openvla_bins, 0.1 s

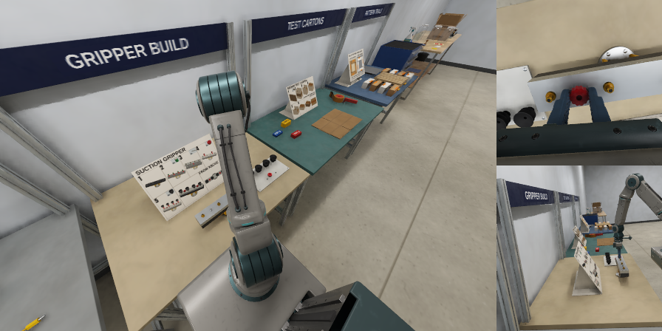R -43 111 858, 0 69 73, -80 44 -41, 27. Base. Camera 826, 0 -68 -73

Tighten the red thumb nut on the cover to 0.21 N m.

128 128 128 128 154 156 0 128 128 128
